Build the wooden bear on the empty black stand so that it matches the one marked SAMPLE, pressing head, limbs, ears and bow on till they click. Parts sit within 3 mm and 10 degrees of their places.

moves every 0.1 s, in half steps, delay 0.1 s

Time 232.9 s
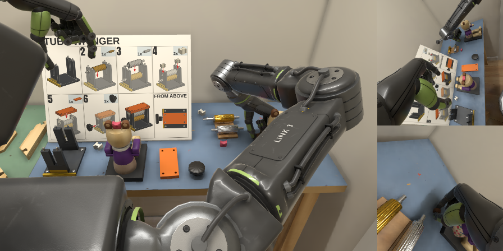C538 R550629408507598480596499527001t515535625i516558627m506544575r490540566l479539560e557558346 L444553374500600500421501439042t515493624i515414625m506457574r490459565l479461560e355522332

Rt501514495i502486494
Rt502515494m500500497r500500497l501500497
Rt501515495i502485495m500500497r500500497
Rt502515495m500500497r500500497l501501498
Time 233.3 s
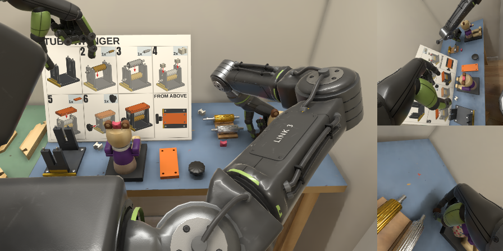C538 R550629408506598480596499527000t515536624i516557625m506544572r490540564l478539558e557558346 L444553374500600500421501439042t515493624i515414625m506457574r490459565l479461560e355522332

Rm500500497r500500497l501501498
Rm500500497r500500497l500500498
Rm500500497l500500498
Rm500500497r500501497l500500498
R499496498
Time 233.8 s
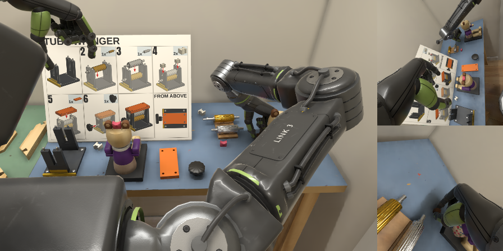C538 R550629408506598480596499527000t515536624i516557626m506544567r490540559l479540554e557558346 L444553374500600500421501439042t515493624i515414625m506457574r490459565l479461560e355522332

R497486499m500500497l500501498
R498474501
R500458500m500501498r499501499e498480497
R500448500e497474495
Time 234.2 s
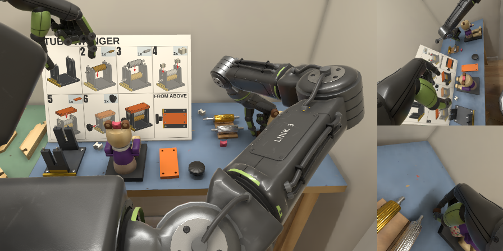C538 R550626409506598480596499527000t515536624i516557626m506544564r490541557l478541552e557557346 L444553374500600500421501439042t515493624i515414625m506457574r490459565l479461560e355522332

R498442501
R498438501m500500499r500501499l500501499
R499438503
R501440502
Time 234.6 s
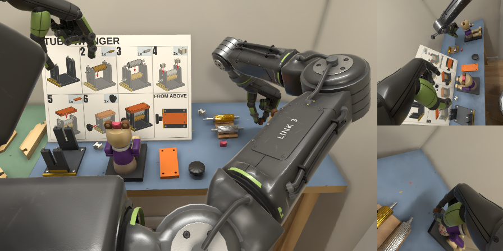C538 R551613409506598480596499527000t515536624i516557626m507545563r490542556l478542551e556552344 L444553374500600500421501439042t515493624i515414625m506457574r490459565l479461560e355522332

R499442503
R500444500
R501448497500492500500
R501450497500482500500e506478483
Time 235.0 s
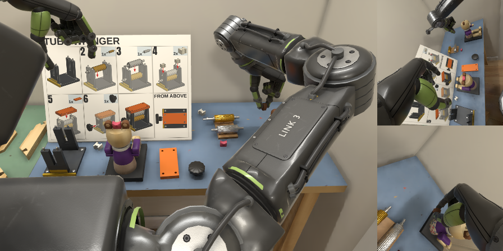C538 R551601410506598480596499527000t515536624i516557626m507545563r490542556l478542551e556548343 L444553374500600500421501439042t515493624i515414625m506457574r490459565l479461560e355522332

R504452491500478500500e511478475
R506454485500478500500
R506456483500478500500
R505458481501476502500
